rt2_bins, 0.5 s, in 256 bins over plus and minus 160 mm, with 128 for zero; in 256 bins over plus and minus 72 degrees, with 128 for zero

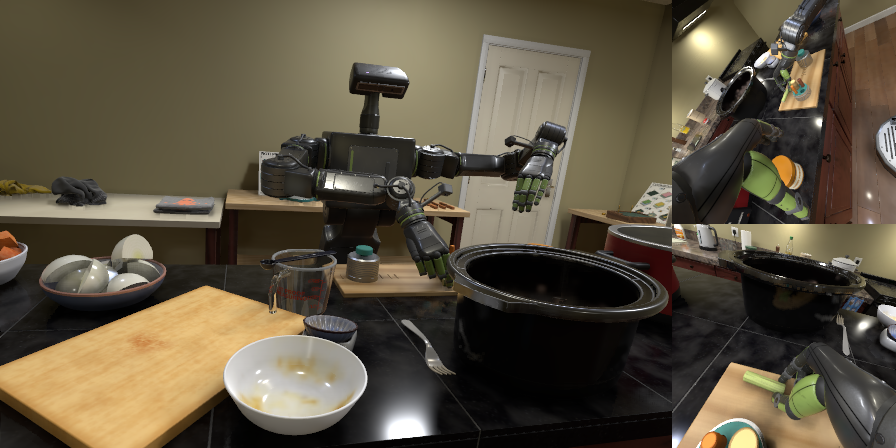R 575 44 27, 5 42 -91, 99 -11 0, 6, tips 15 31 125, 15 60 126, 6 44 68, -10 41 60, -21 40 55. L 378 358 171, 0 0 -100, -64 77 0, 96, tips 15 12 123, 21 -106 124, 4 -106 125, -13 -107 122, -28 -104 102. Base. Camera 1348 -400 325, -95 23 -22, 21 97 8

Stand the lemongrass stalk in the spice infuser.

0 128 128 137 128 128 128 255 128 128 128 128 128 128 128 128 128 128 128 128 128 128 128 128 128 128 128 128 128 0 128 128 128 128 128 128 128 128 128 128 128 128 128 128 128 128 128 128
